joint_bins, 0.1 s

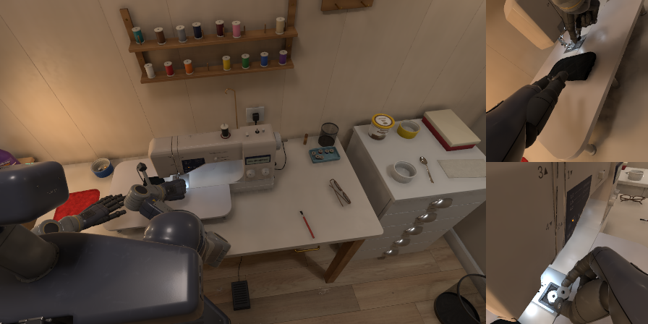R joints 14 24 -62 101 -29 -109 128, 488 -117 850, 56 11 -82, 17 -99 -1, 7, tips 15 31 124, 16 62 126, 7 44 67, -10 41 60, -21 40 54. L joints 39 -18 -27 129 28 -81 -52, 362 129 837, 18 -8 -98, -76 63 -19, 30, tips 56 -104 74, 27 -144 97, 4 -154 102, -18 -145 97, -39 -123 85. Torso joints 544. Base. Camera -173 -343 1749, 64 -5 -77, -12 -99 -4

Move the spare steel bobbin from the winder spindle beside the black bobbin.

130 127 127 130 127 128 125 0 128 128 128 128 128 128 128 128 128 128 128 128 128 128 128 127 129 126 128 127 129 130 79 128 128 128 128 128 128 128 128 128 128 128 128 128 128 128 128 128 128 128
